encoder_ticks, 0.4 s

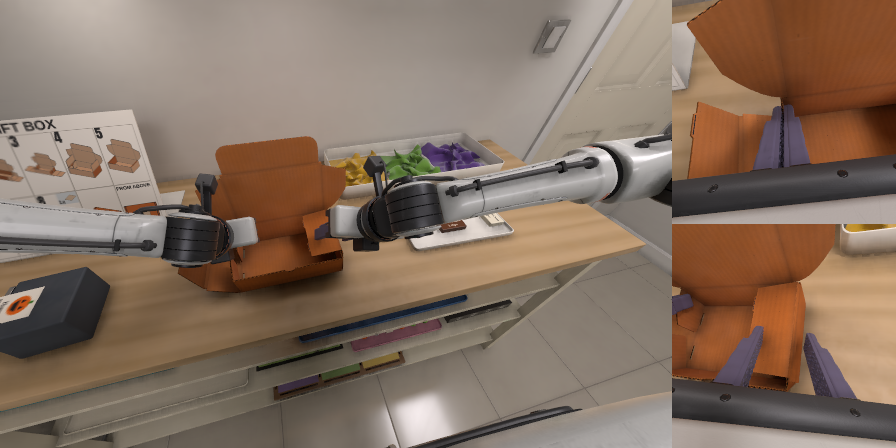R joints 95 45 -108 125 45 -57 101, 506 -89 927, 60 29 -75, 4 -94 -33, 55. L joints 105 28 -125 112 43 -63 107, 570 126 906, 69 3 -72, 4 -100 0, 2. Torso joints 355. Base. Camera 148 -18 1327, 69 -15 -71, -22 -98 0
3126,2557,825,3466,2557,1403,3197,55,3244,2364,629,3324,2534,1329,3266,2,355,0,0,2048

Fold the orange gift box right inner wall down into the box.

3164,2372,776,3397,2608,1214,3175,33,3237,2360,625,3312,2543,1341,3257,0,355,0,0,2048
